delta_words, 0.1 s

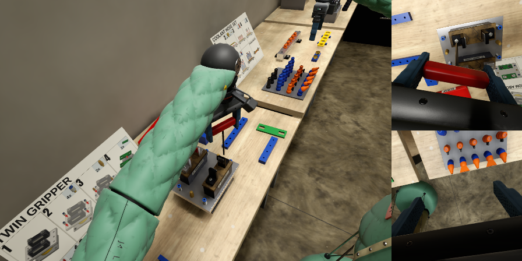R 473 420 979, 0 100 0, 54 0 84, 110. L 30 455 460, 0 100 0, -84 0 -54, 83. Base. Camera 738, -7 70 72, 99 11 0

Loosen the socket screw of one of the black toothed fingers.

R right 1 L right 1 cw 1 close 23 B500500500
